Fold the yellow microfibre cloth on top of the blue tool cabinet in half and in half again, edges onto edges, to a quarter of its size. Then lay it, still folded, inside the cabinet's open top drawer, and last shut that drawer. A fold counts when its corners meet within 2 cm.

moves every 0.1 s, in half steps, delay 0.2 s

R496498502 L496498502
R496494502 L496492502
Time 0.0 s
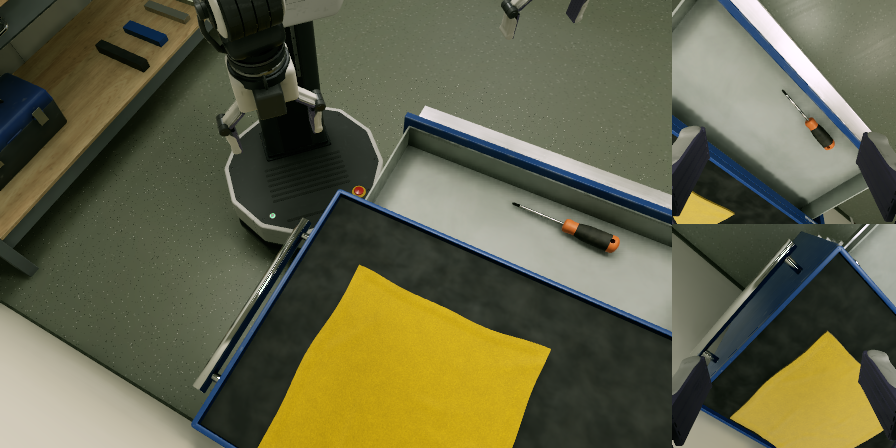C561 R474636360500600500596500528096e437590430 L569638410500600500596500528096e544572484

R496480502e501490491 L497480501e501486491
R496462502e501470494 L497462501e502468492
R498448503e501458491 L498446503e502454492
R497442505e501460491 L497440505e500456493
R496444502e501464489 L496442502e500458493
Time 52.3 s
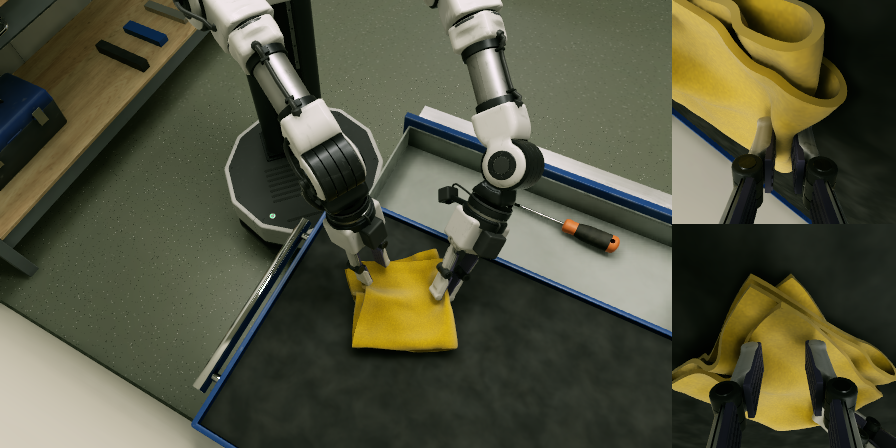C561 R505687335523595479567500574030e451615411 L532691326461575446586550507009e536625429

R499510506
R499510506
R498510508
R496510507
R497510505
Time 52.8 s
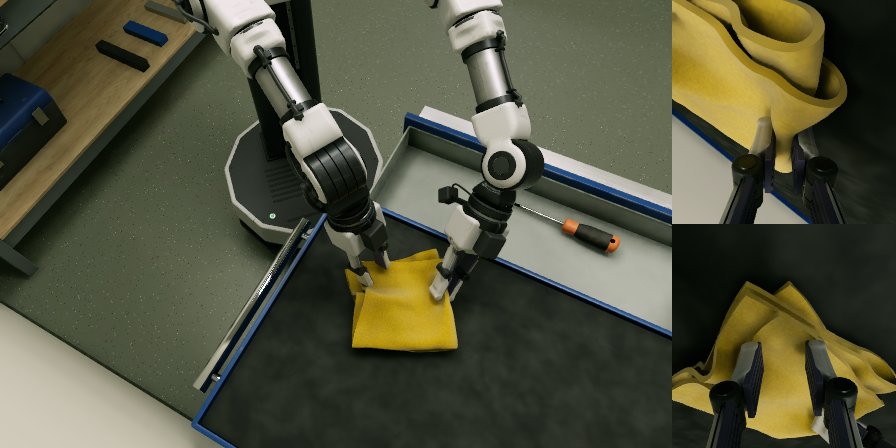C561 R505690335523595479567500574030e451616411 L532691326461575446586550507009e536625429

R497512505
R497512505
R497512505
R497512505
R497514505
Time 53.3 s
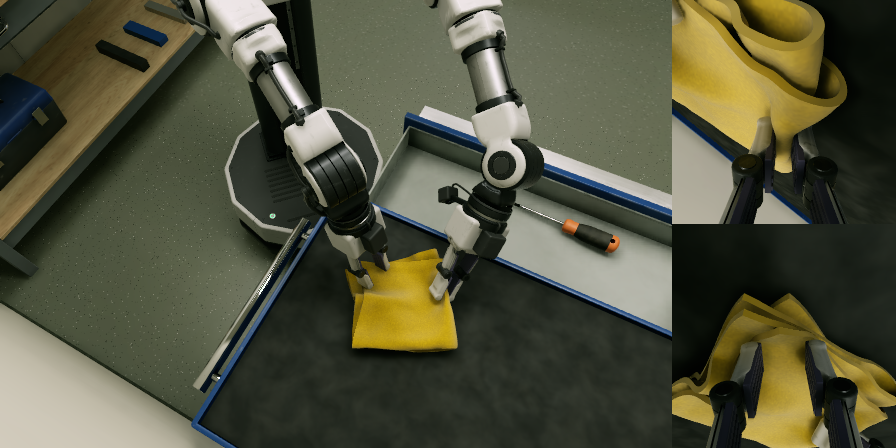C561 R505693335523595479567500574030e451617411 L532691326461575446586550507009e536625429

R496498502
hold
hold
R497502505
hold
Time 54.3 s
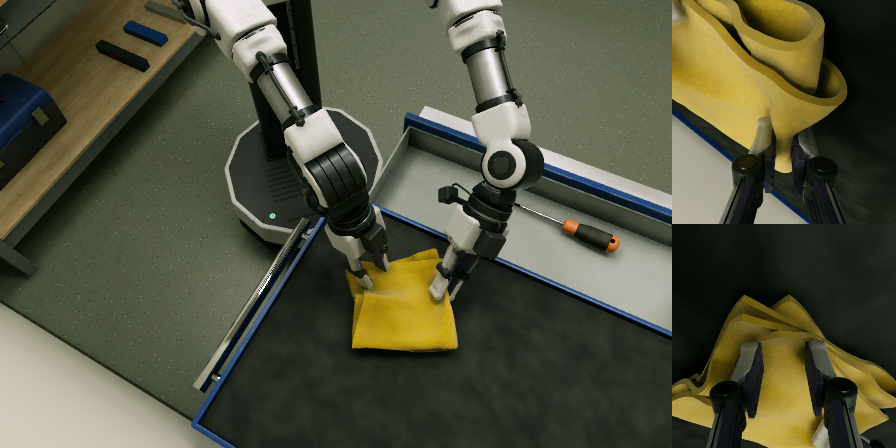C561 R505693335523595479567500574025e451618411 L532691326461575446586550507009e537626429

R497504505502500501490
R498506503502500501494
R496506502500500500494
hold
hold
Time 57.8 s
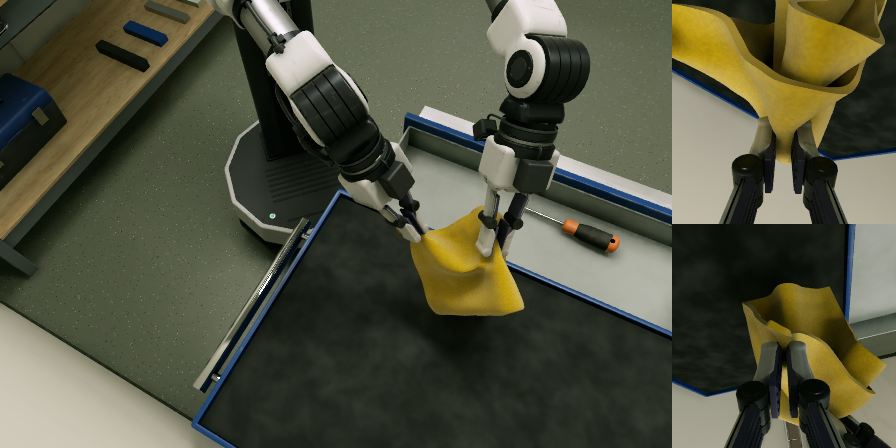C561 R518655334547585476563487576004e450605415 L543651326484582446597524507009e534606434

hold
hold
hold
hold
R495498504
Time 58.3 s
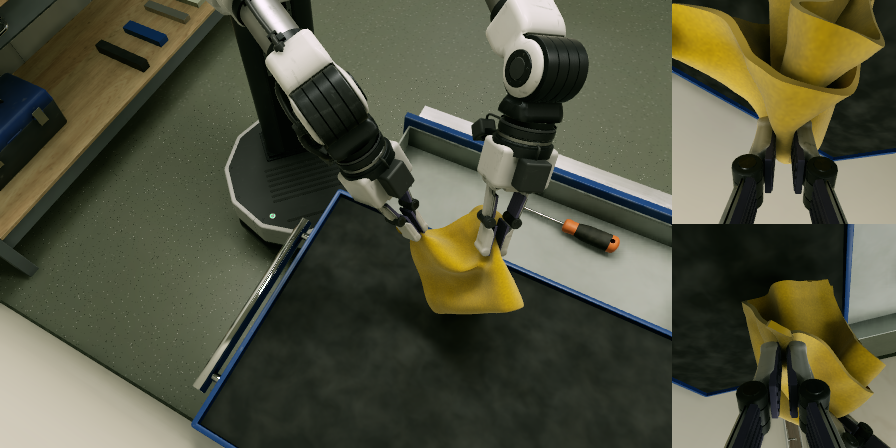C561 R518655335546585476563487576004e450604415 L542651326483582446597524507009e534606434

hold
hold
hold
R494502506 L496502507
R491514504500500504500 L490516506503500499500
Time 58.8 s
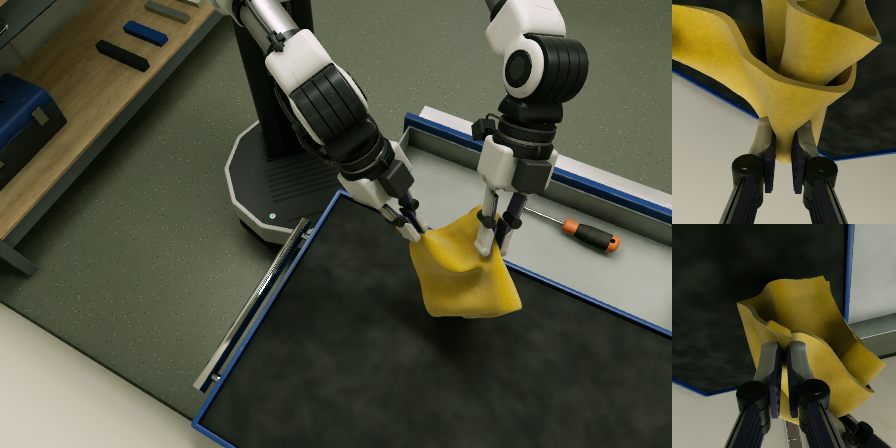C561 R518655335546585476563487576004e450604415 L542651326483582446597524507009e534606434

R483526502499502509500 L484532504
R472542500501502514500 L471550502504500500500
R459552499501502519500 L460560502502502504500
R452556500500502521500 L448560502501502505500
R444554500501504519500 L445556503500500507500
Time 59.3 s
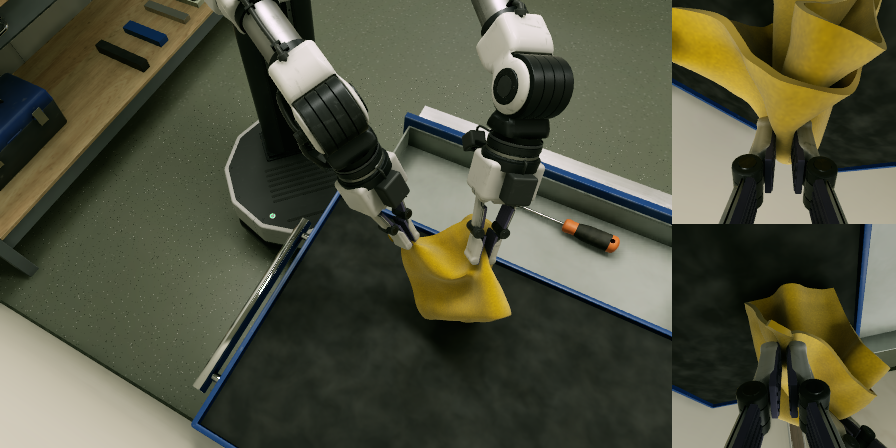C561 R515662334540588476565492576004e450605414 L539659326483584448597525508009e533608433

R441550503501502514500 L442554504499500509500
R439544502 L441552503499500513500
R437540501500500504500 L439550502498500515500
R437536501 L439548502498500515500
R436536500 L437548501499500513500
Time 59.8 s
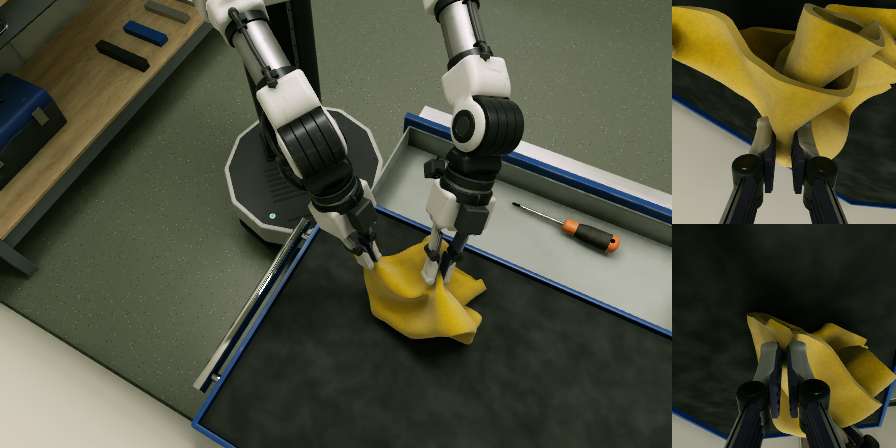C561 R502675333530592476566498575004e448604413 L525673325476582448594533508009e527611431

R434536499 L437548501499500513500
R432538498 L436542500498500512500
R434536499 L437538501498500512500
R446528501 L448528502499500511500
R464518502 L466518503
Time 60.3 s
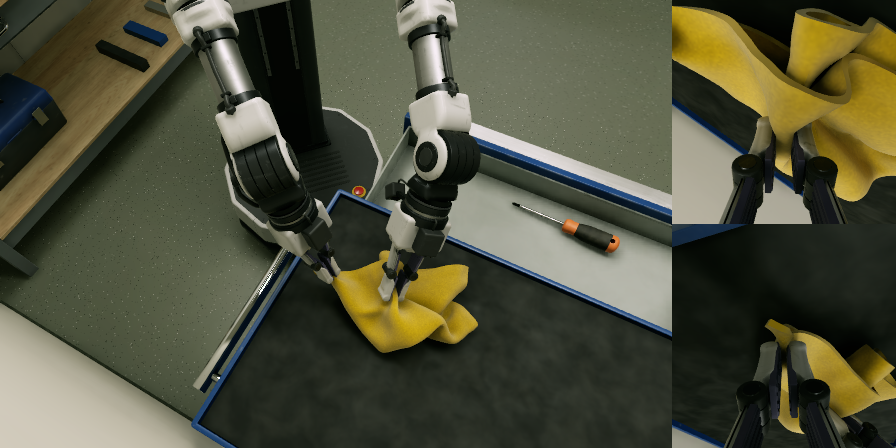C561 R486685332529592476566499575004e441600411 L510685323467578447590543508009e522618429

R482508503 L484508504
L494500506498502503500
hold
hold
hold
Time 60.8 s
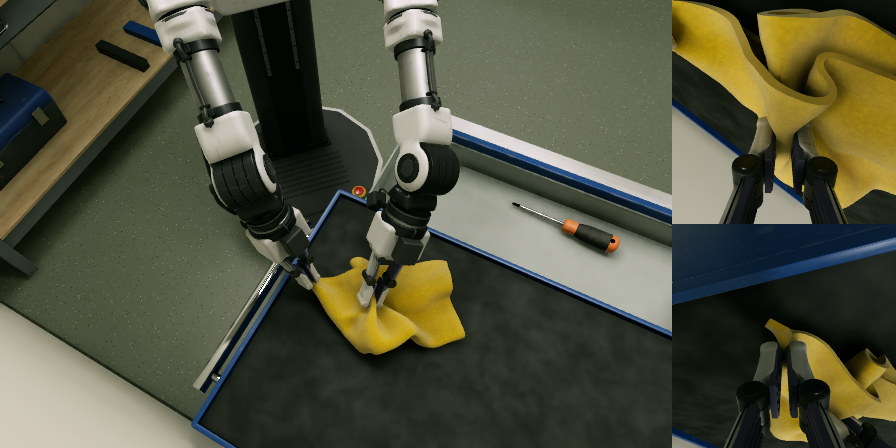C561 R479688331529593476566499575004e437599409 L504688323464576447588546507009e519622428

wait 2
R502498501 L502498504
R504498500
hold
R501498503
hold
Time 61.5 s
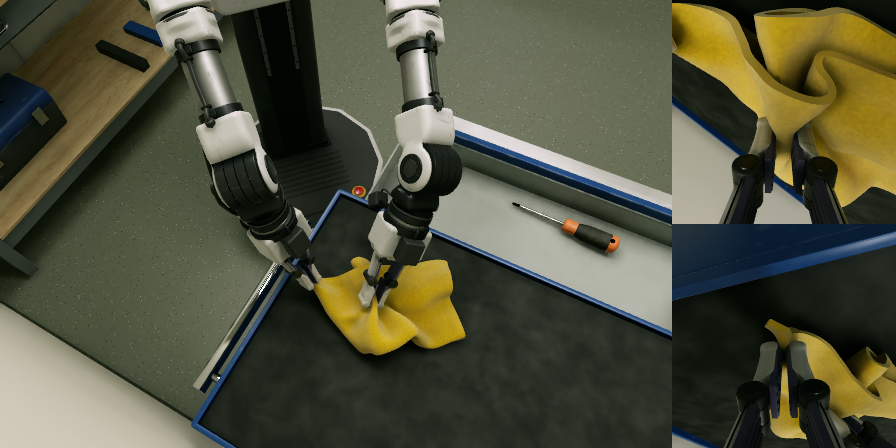C561 R480688331529593476566499575004e437599409 L504688323464576447588547507009e519622428

hold
L500496507500500500510
L500496507500500500518
L500494507
L501494510500500500508
L501494510
L503492511500500500504
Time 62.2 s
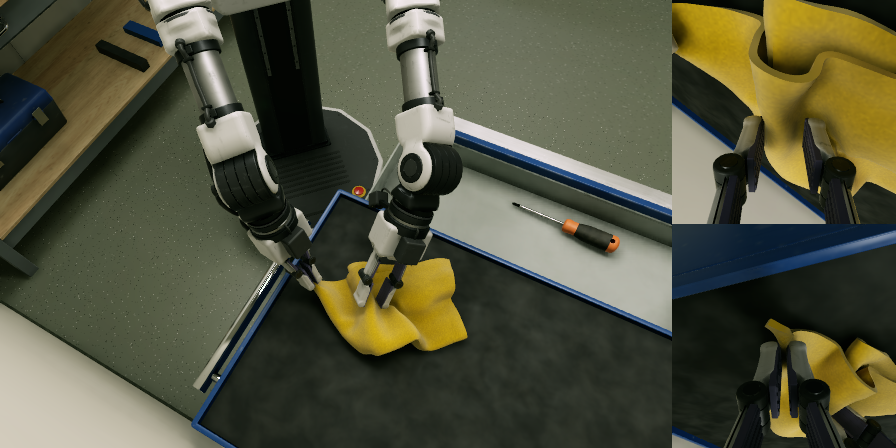C561 R480688331529593476566499575004e437599409 L504688323464576447588547507027e519622428

L507480516501500498500
L512470523503500495504
L521460533503500490500
L531456538506502485494
L556462539516504468500
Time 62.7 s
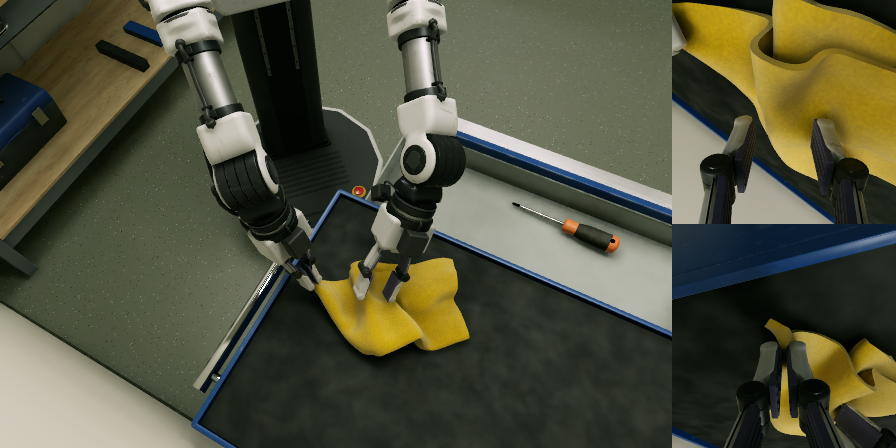C561 R480688331529593476566499575004e437599409 L506685325465577447589545507040e519616429

L579476536526506450492
L588498532528504447500
L582518531526502455500
L562540529518502469500
L545552526511500481500
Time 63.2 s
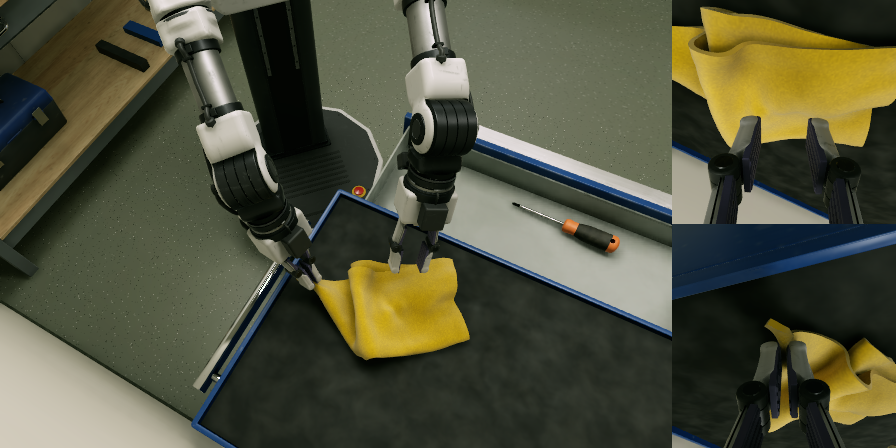C561 R480688331529593476566499575004e437600409 L520678333488591460598517508032e520607431

L529546521506500490500
L519532515504500493500
L510514510
L503504506
hold
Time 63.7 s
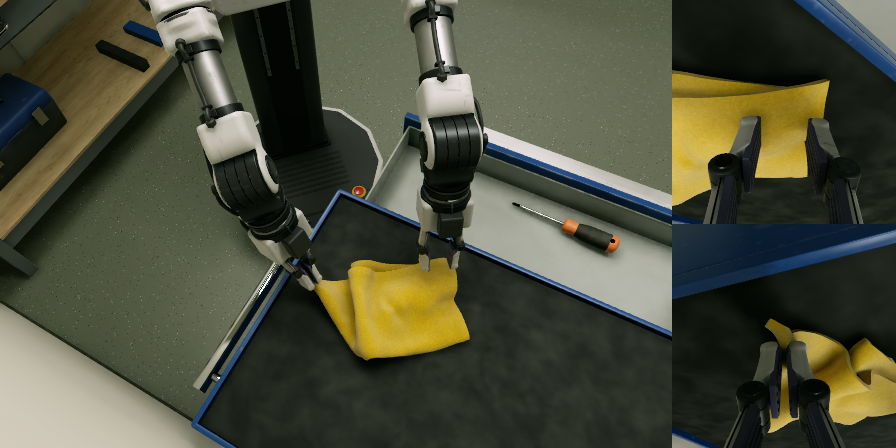C561 R480688331529593476566499575004e437599409 L531688338502595469600501508032e522612430

hold
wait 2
L502502501
L505504499
L508506498
L508504498
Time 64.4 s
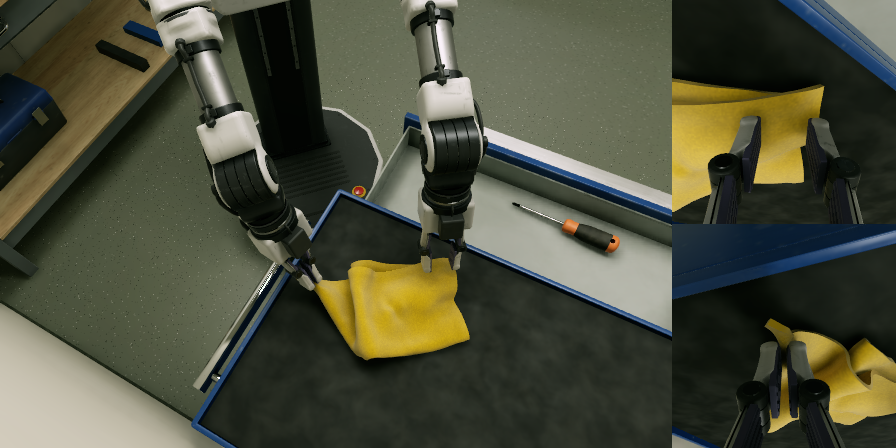C561 R480688331529593476566499575004e437599409 L532689338503595470600500508032e522612430

L508504498
L508504498
L507506500
L503508502
L500510504
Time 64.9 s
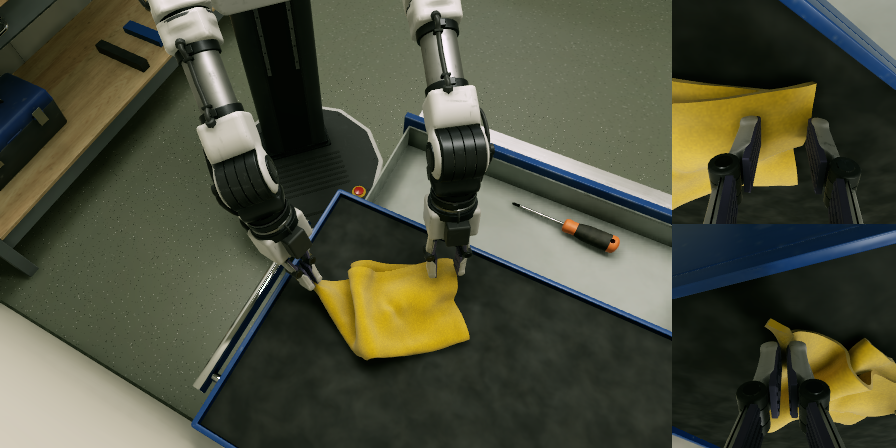C561 R480688331529593476566499575004e437599409 L534691336502595470600500508032e524617429

L499510506
L500510504
L500510504
L500512504
L499512506
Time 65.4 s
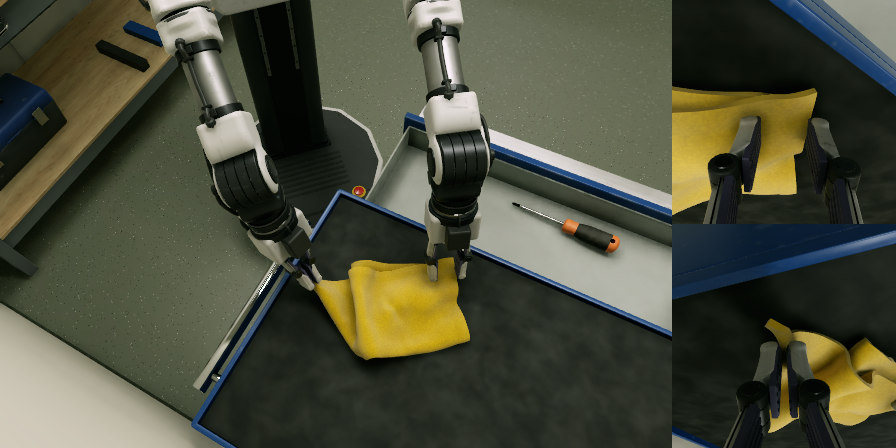C561 R480688331529593476566499575004e437599409 L534694335503595470600500508032e524619428

L500498504
hold
hold
L499502506
hold
